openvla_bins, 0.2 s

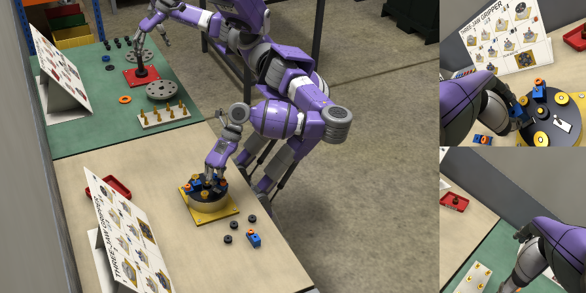R -246 -368 1834, 2 77 64, -90 29 -32, 96, tips 15 -12 123, 21 106 124, 4 106 125, -13 107 122. L -11 97 1573, 2 77 64, 61 -52 60, 17, tips 16 -31 124, 23 -63 125, 7 -63 125, -10 -42 56. Base. Camera 1211, -2 -77 -64

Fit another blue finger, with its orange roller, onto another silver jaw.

128 128 128 128 128 128 255 128 128 128 128 128 128 128 128 128 128 128 128 128 131 130 128 128 128 7 128 128 128 128 128 128 128 128 128 128 128 128 128 128 128
